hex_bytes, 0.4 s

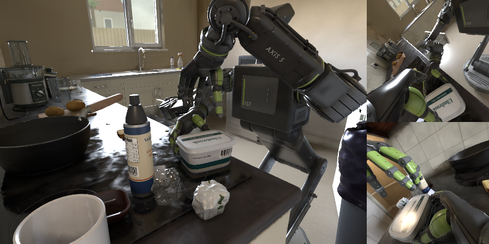R 35 233 533, 34 41 -85, -92 -6 -40, 96, tips 15 -8 124, 21 108 122, 4 100 125, -12 100 122, -28 100 105. L 51 127 506, 0 100 0, 40 0 -91, 96, tips 15 12 123, 21 -106 124, 4 -106 125, -13 -107 122, -28 -104 102. Camera 445, -1 31 95, 100 2 0

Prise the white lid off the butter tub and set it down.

8008008008008008002887FA80D7FF7FF7E780A8047E78008017E07FF8007E780C800800800800800800000800800800800800800800800800800800800800800800
